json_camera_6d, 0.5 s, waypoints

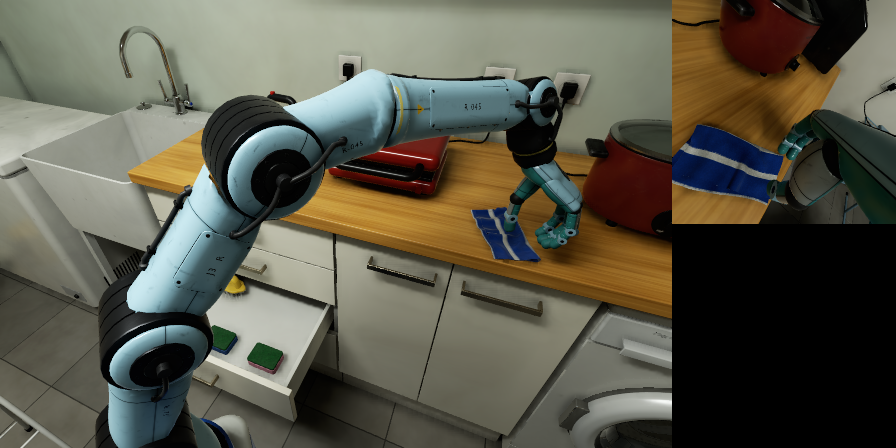R 385 9 701, -16 77 61, 96 25 -7, 43, tips 18 25 148, 25 86 149, 5 87 149, -15 87 144, -33 89 130. Camera 1000, -2 -78 -62
{"arm": {"position": [0.385, 0.009, 0.701], "rotation": [0.213, -0.579, 0.787, 0.964, 0.255, -0.074], "gripper": 0.043, "thumb": [0.018, 0.025, 0.148], "index": [0.025, 0.086, 0.149], "middle": [0.005, 0.087, 0.149], "ring": [-0.015, 0.087, 0.144], "little": [-0.033, 0.089, 0.130]}}

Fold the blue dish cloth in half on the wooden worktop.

{"arm": {"position": [0.384, -0.021, 0.736], "rotation": [0.724, -0.438, 0.532, 0.689, 0.484, -0.539], "gripper": 0.043, "thumb": [0.018, 0.025, 0.148], "index": [0.025, 0.086, 0.149], "middle": [0.005, 0.086, 0.149], "ring": [-0.015, 0.086, 0.144], "little": [-0.033, 0.089, 0.130]}}
